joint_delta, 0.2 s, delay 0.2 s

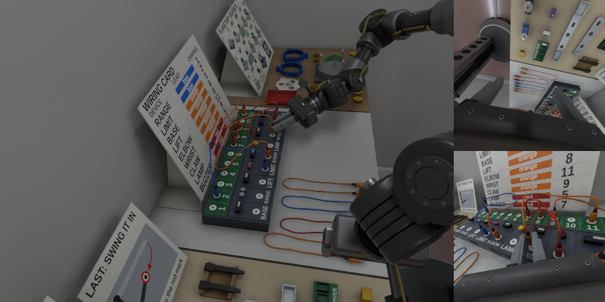R joints 57 50 -100 112 23 -31 -117, 589 -177 70, 82 48 -32, 51 -86 0, 12. L joints 140 76 -126 123 -75 33 51, 378 392 245, 0 -42 -91, 100 0 0, 100. Torso joints 711. Base. Camera 469 762 739, 23 -75 -63, -97 -23 -8

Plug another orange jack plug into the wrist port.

R483489496472506515496489 L498497499496502501499500 B500500500
